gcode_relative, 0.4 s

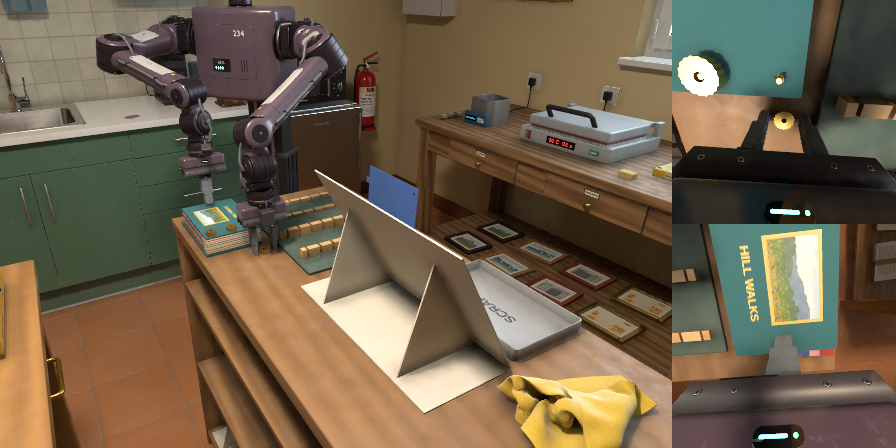R 465 82 70, 12 13 -98, 76 -65 0, 0. L 577 302 15, 0 0 -100, -74 67 0, 38. Base. Camera 1556 823 603, -85 -29 -43, -32 95 0

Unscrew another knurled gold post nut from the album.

T1 G91 G1 X0.0 Y0.0 Z0.0 A0.0 B0.0 C0.0 S0.1
T2 G91 G1 X-0.2 Y0.4 Z4.6 A0.0 B0.0 C0.0 S35.1
